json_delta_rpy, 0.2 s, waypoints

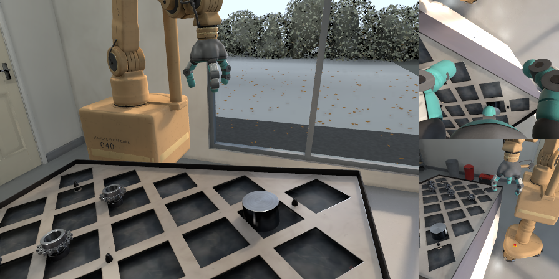R 233 441 1197, -1 3 -100, -3 100 3, 97, tips 0 -58 119, 51 30 120, -51 30 120. Camera 986 720 1355, -86 -33 -39, -34 94 -3

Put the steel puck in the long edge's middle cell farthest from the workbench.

{"arm": {"position": {"x": 94.0, "y": 11.2, "z": -28.3}, "rotation": {"roll": -2.0, "pitch": -0.5, "yaw": -1.5}, "grip": 0.51, "thumb": {"thumb_x": 0.0, "thumb_y": 14.6, "thumb_z": -1.0}, "index": {"index_x": -17.6, "index_y": -10.3, "index_z": -1.9}, "middle": {"middle_x": 17.6, "middle_y": -10.3, "middle_z": -1.9}}}
